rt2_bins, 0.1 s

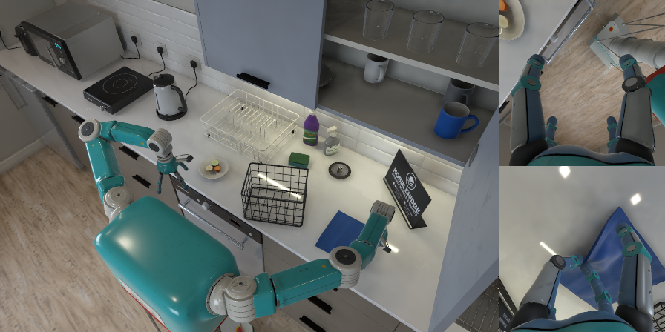R 587 -452 52, 0 -1 -100, -9 100 -1, 0, tips 0 -7 122, 68 0 124, 0 6 120, -73 0 123. L 271 277 245, 0 0 -100, 0 -100 0, 126, tips 0 73 123, 73 0 123, 0 -73 123, -73 0 123. Camera -227 -597 1326, 50 46 -74, 62 -78 -6

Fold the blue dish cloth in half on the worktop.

0 127 133 132 113 127 128 255 128 128 128 128 128 128 128 128 128 128 128 128 128 128 128 128 128 128 0 128 128 128 128 128 128 128 128 128 128 128 128
